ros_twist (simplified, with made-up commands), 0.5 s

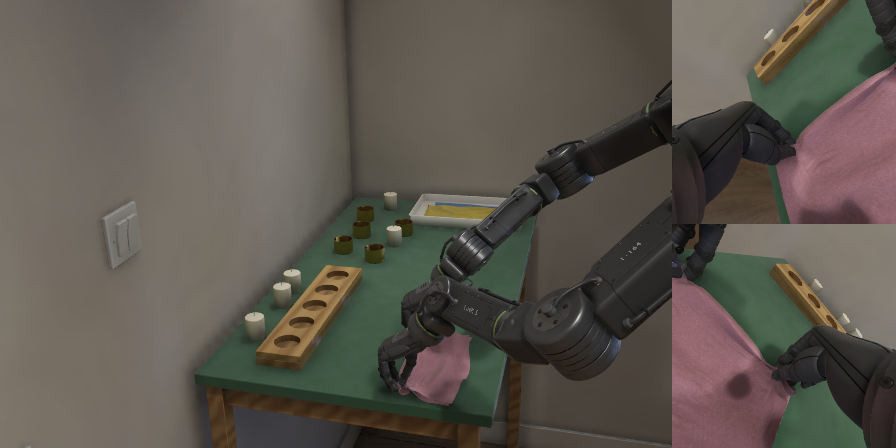R 564 -60 15, 1 0 -100, 99 16 1, 0, tips 13 34 106, 17 44 106, 3 44 107, -11 38 103, -24 40 92. L 562 110 13, 0 0 -100, -100 1 0, 0, tips 13 -33 105, 19 -44 106, 8 -44 106, -10 -38 102, -23 -40 92. Base. Camera 272 1240 749, 31 -89 -35, -95 -31 -5

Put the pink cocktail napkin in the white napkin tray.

right_twist: {linear: {x: 0.005, y: 0.002, z: 0.027}, angular: {x: 0.01, y: 0.02, z: 0.00}}
right_gripper: {position: 0.000}
right_thumb: {thumb_x: 0.000, thumb_y: 0.000, thumb_z: 0.000}
right_index: {index_x: 0.000, index_y: 0.000, index_z: 0.000}
right_middle: {middle_x: 0.000, middle_y: 0.000, middle_z: 0.000}
right_ring: {ring_x: 0.000, ring_y: 0.000, ring_z: 0.000}
right_little: {little_x: 0.000, little_y: 0.000, little_z: 0.000}
left_twist: {linear: {x: 0.009, y: 0.000, z: 0.029}, angular: {x: 0.00, y: 0.00, z: 0.00}}
left_gripper: {position: 0.000}
left_thumb: {thumb_x: 0.000, thumb_y: 0.000, thumb_z: 0.000}
left_index: {index_x: 0.000, index_y: 0.000, index_z: 0.000}
left_middle: {middle_x: 0.000, middle_y: 0.000, middle_z: 0.000}
left_ring: {ring_x: 0.000, ring_y: 0.000, ring_z: 0.000}
left_little: {little_x: 0.000, little_y: 0.000, little_z: 0.000}
cmd_vel: {linear: {x: 0.000, y: 0.000}, angular: {z: 0.000}}
